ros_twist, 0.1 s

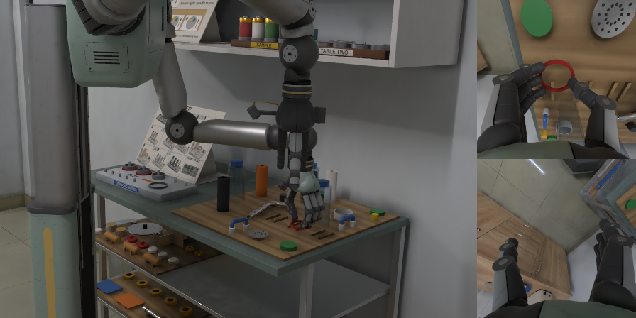R 468 -303 320, 0 0 -100, 0 100 0, 126, tips 0 -75 145, 23 74 147, 0 74 147, -23 74 147. L 522 136 67, 3 1 -100, -67 75 -1, 41, tips 0 28 144, 23 -27 146, 0 -31 147, -23 -24 145. Base. Camera 409 -1433 614, -4 97 -23, 100 5 2

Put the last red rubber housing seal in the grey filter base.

right_twist: {linear: {x: -0.003, y: 0.001, z: 0.002}, angular: {x: 0.00, y: 0.00, z: 0.00}}
right_gripper: {position: 0.126}
right_thumb: {thumb_x: 0.000, thumb_y: 0.000, thumb_z: 0.000}
right_index: {index_x: 0.000, index_y: 0.000, index_z: 0.000}
right_middle: {middle_x: 0.000, middle_y: 0.000, middle_z: 0.000}
right_ring: {ring_x: 0.000, ring_y: 0.000, ring_z: 0.000}
left_twist: {linear: {x: -0.158, y: 0.208, z: 0.132}, angular: {x: 0.11, y: -0.09, z: 0.39}}
left_gripper: {position: 0.026}
left_thumb: {thumb_x: 0.000, thumb_y: 0.000, thumb_z: 0.000}
left_index: {index_x: 0.000, index_y: 0.000, index_z: 0.000}
left_middle: {middle_x: 0.000, middle_y: 0.000, middle_z: 0.000}
left_ring: {ring_x: 0.000, ring_y: 0.000, ring_z: 0.000}
cmd_vel: {linear: {x: 0.000, y: 0.000}, angular: {z: 0.00}}
